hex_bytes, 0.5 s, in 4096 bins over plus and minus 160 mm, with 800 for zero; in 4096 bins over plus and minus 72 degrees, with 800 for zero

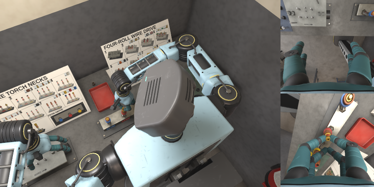R -92 920 466, 0 100 0, -85 0 53, 4, tips 18 -8 131, 19 12 130, -19 5 130, -19 -5 130. L -345 746 187, 0 100 0, 87 0 49, 112, tips 19 66 131, 19 -66 131, -19 -66 131, -19 66 131. Base. Camera 1079, -2 86 50, 100 2 0

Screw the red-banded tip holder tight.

836783804801807BA1FFF800800800800800800800800800800800800800800800800800800000800800800800800800800800800800800800800800800
